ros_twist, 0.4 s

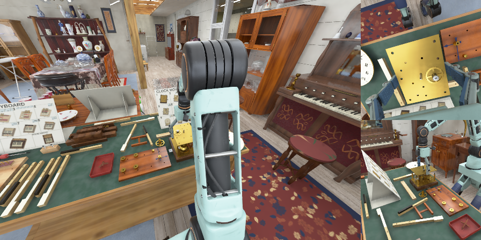R 491 -113 123, 0 0 -100, 6 100 0, 129. Base. Camera 2 102 603, 76 -30 -58, -37 -93 0

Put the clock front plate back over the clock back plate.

twist: {linear: {x: 0.003, y: 0.000, z: -0.024}, angular: {x: 0.00, y: 0.00, z: 0.00}}
gripper: {position: 0.116}
cmd_vel: {linear: {x: 0.000, y: 0.000}, angular: {z: 0.000}}
